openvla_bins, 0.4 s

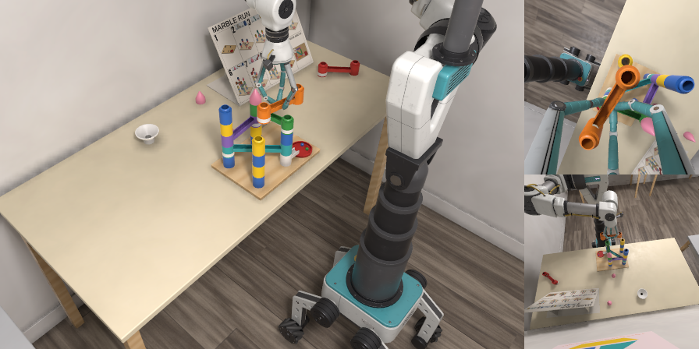R 48 -206 1384, 5 73 69, -66 -49 56, 15, tips 0 -21 199, 7 8 196, -6 8 196. Base. Camera 1873, 0 -70 -71

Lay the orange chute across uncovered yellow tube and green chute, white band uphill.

119 148 133 127 121 121 1 128 128 128 129 128 128 127 127 128 128 128 128
